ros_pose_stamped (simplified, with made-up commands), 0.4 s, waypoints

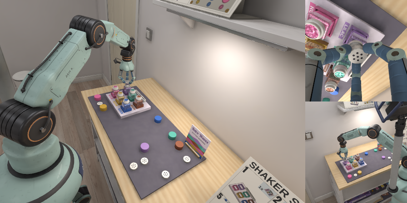R 509 381 125, 0 0 -100, 100 -1 0, 27, tips 0 -17 145, 19 11 146, -22 13 146. Base. Camera 89 -485 685, 49 64 -60, 84 -54 10
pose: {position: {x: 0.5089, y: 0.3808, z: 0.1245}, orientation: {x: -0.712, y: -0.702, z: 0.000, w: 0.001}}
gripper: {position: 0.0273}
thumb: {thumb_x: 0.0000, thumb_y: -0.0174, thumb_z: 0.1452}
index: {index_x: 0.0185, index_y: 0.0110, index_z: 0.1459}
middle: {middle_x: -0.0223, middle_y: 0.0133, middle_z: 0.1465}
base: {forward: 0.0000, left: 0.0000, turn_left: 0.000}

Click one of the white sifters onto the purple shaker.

pose: {position: {x: 0.5091, y: 0.3809, z: 0.1161}, orientation: {x: -0.711, y: -0.701, z: 0.042, w: -0.024}}
gripper: {position: 0.0127}
thumb: {thumb_x: -0.0010, thumb_y: -0.0056, thumb_z: 0.1394}
index: {index_x: -0.0033, index_y: 0.0035, index_z: 0.1349}
middle: {middle_x: 0.0009, middle_y: 0.0029, middle_z: 0.1352}
base: {forward: -0.0001, left: -0.0002, turn_left: 0.000}
